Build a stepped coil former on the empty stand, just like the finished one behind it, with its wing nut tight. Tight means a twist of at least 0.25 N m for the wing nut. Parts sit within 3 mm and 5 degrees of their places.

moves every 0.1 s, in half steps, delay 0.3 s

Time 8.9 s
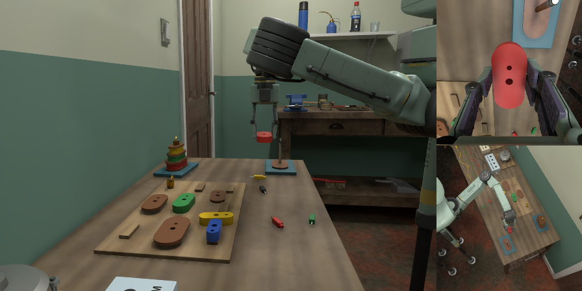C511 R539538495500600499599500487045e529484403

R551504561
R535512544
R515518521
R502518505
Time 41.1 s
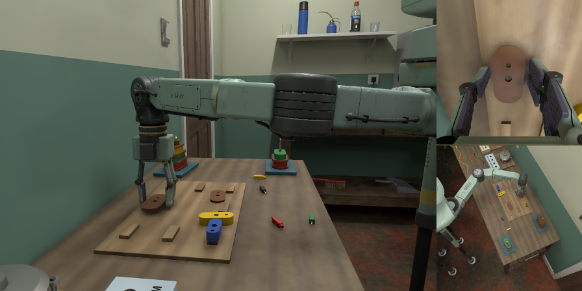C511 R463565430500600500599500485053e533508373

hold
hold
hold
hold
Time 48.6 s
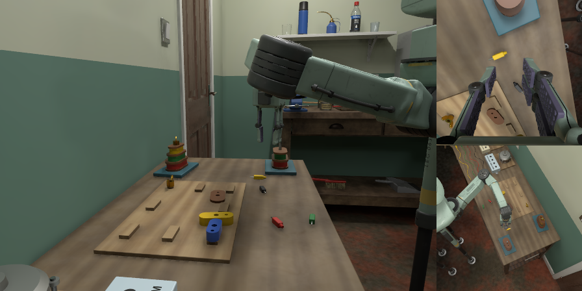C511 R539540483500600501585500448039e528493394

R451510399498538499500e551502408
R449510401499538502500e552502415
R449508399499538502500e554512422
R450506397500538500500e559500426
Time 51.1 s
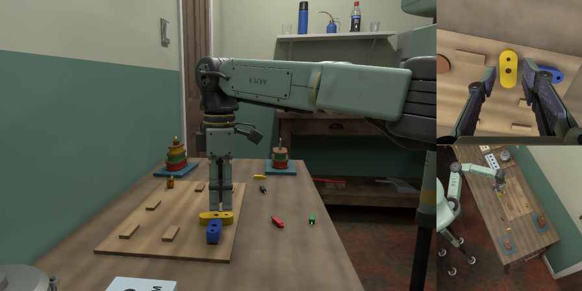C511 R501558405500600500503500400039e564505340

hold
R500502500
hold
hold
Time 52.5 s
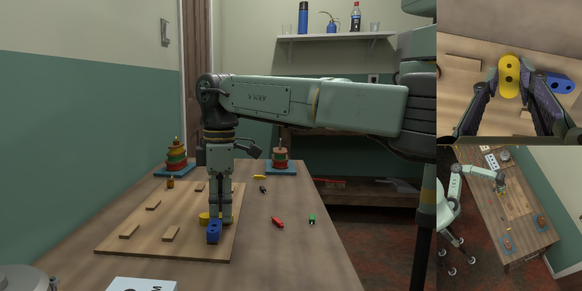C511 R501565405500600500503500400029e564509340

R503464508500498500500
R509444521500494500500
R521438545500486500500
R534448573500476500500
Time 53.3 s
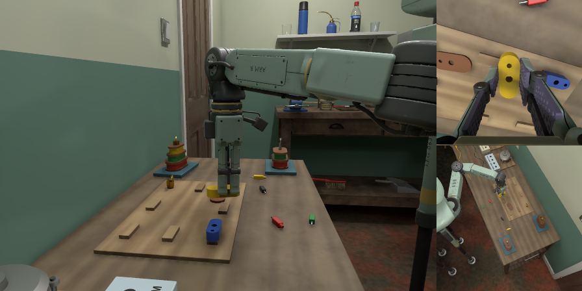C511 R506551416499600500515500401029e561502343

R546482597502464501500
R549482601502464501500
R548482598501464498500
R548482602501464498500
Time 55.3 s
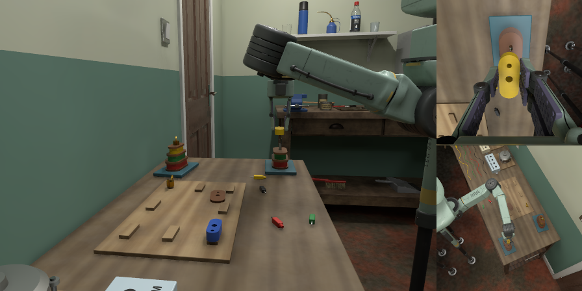C511 R553535513500600499598500482029e529483426

hold
hold
hold
R501502498
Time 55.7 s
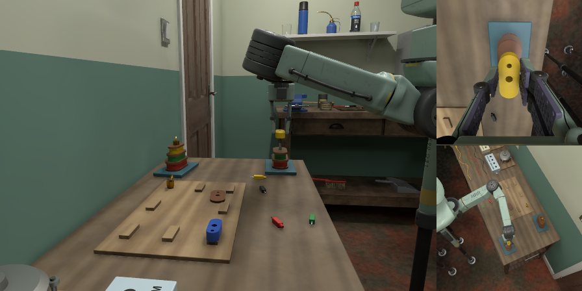C511 R554538515500600500599500485029e529485429

R501508498
R501514496
R503518497
R503512499
R500506500
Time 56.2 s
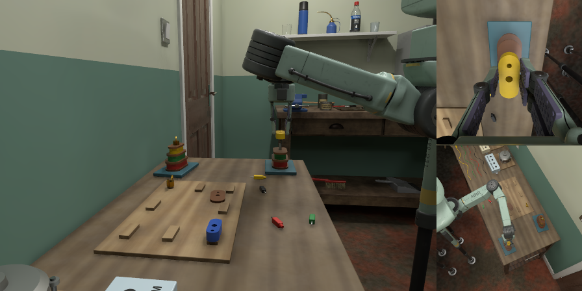C511 R554539515500600500599500485029e529485428

hold
hold
R500510500
R500522500
R500536500
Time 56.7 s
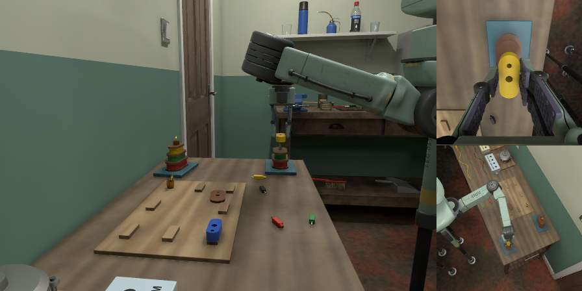C511 R554541515500600500599500485029e528486428

R500542500
R500536500
R500522500
hold
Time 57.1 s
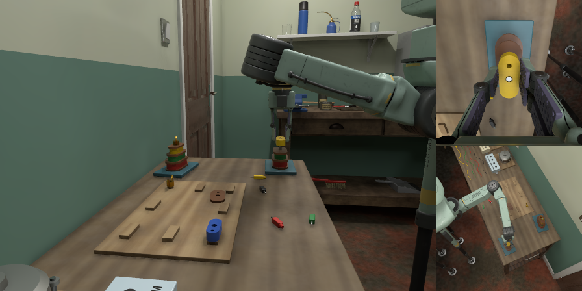C511 R554545515500600500599500485029e528488428

R500508500
hold
hold
R500508500500500500515
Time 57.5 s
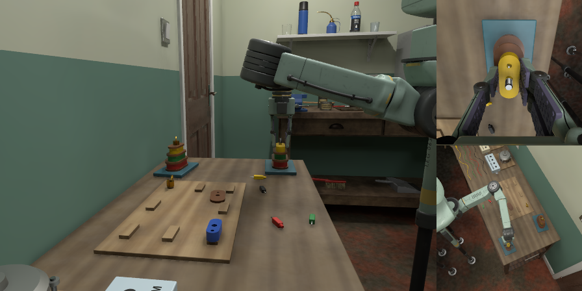C511 R554550515500600500599500485029e527490428

R500508500500500500514
hold
hold
hold
hold
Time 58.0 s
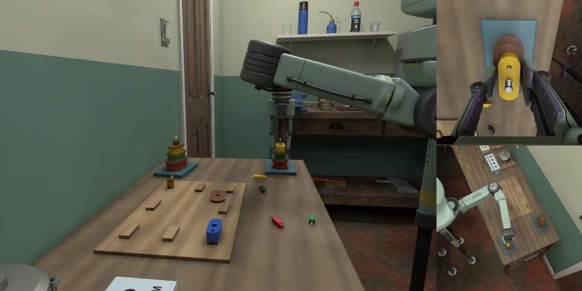C511 R554551515500600500599500485040e527490429

R500492500500500500510
R500480500
R496462494
R487446484500498500500
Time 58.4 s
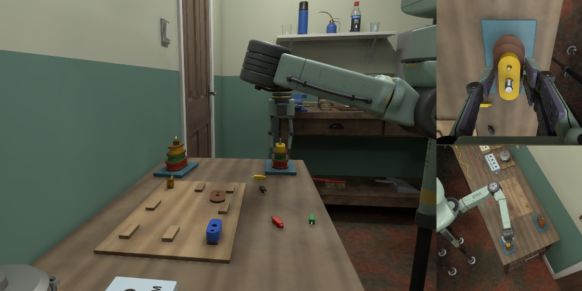C511 R554551515500600500599500485043e527490429

R470446462
R450466435500498500500
R437490415498496499500
R431504408
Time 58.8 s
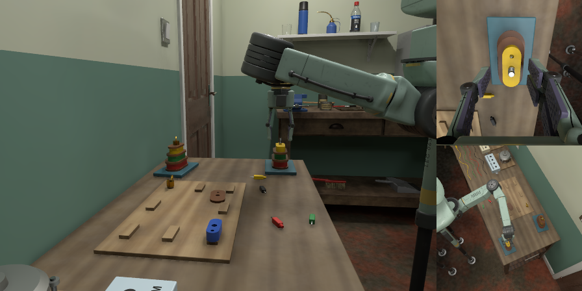C511 R552542513500600500599500486054e528487427

R434510410498496499500
R436512411500496500500
R435512413500496500500
R433512414500496500500
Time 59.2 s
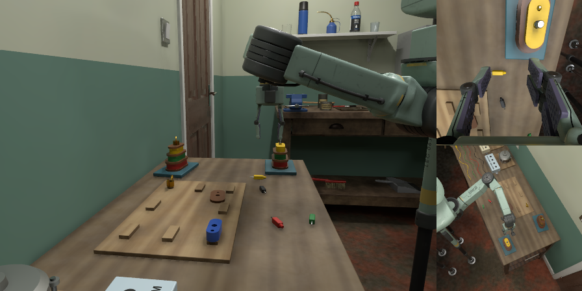C511 R540540496500600500599500487054e527486409

R431512413497496501500
R429512412497496501500e521524424
R429512408498496499500
R431512408500496500500
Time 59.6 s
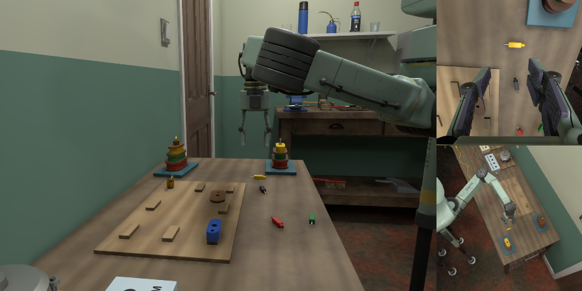C511 R526542478500600501600500490054e530491390

R434514412499496502500
R438516418499496502500
R444522424498496499500
R454530437
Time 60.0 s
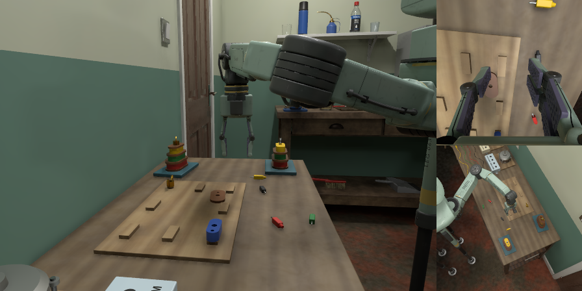C511 R512545459500600501600500493054e535495374

R468534455499498502500
R483534476499498502500
R494526493
R498514499
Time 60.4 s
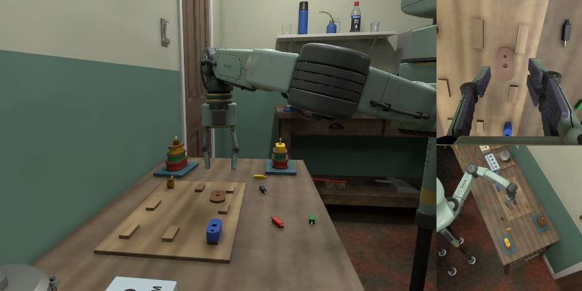C511 R501550445501600500600499495054e540499365

hold
hold
R501514498
R501530498
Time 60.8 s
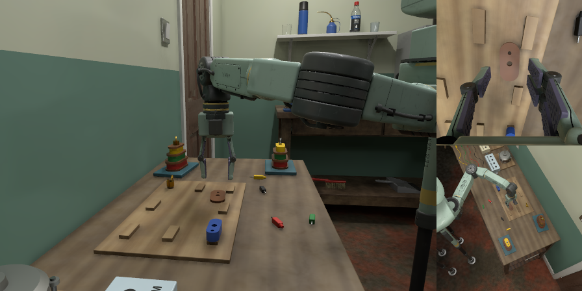C511 R500554443500600500600500496054e540502363

R501548496
R500556494
R500548496
R498532499
hold
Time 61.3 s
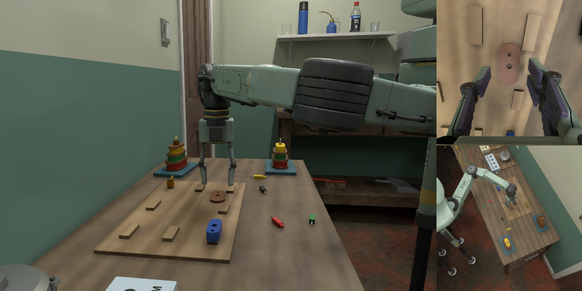C511 R500560443500600500600500496054e540505362

R500504500
R500500500
hold
R500500500500500500474
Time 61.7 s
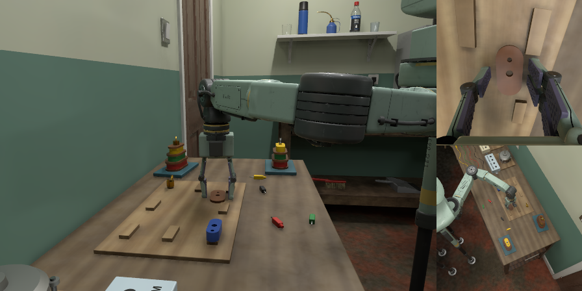C511 R500567442500600500600500496054e541508361

hold
hold
hold
hold
hold
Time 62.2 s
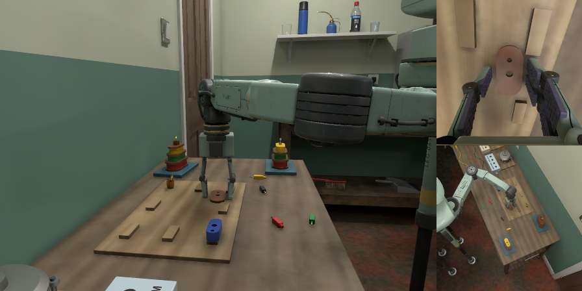C511 R500567442500600500600500496047e541508361

hold
hold
R500498500
R500488500
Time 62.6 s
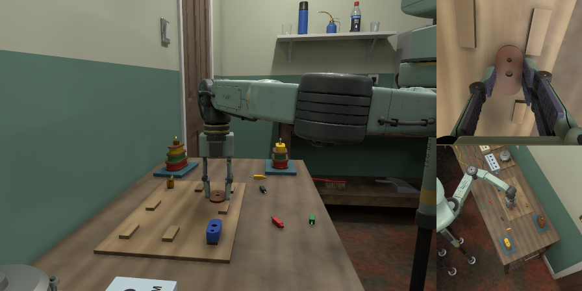C511 R500567442500600500600500496037e541508361

R501474503
R510452513
R522436526
R538438551500502500500
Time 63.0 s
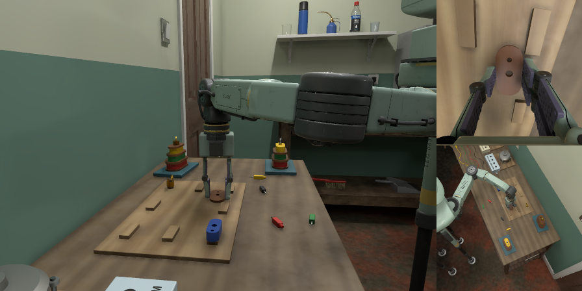C511 R500567442500600500600500496037e541508361

R553452572500504500500
R565466586
R571472588500504500500e468482560
R573474589501504498500
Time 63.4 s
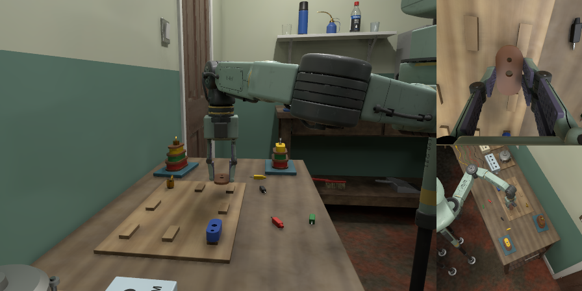C511 R504555447500600500600500496037e539502364

R568474589501504498500
R568472591501504498500
R568470591500504500500
R568472591500506500500
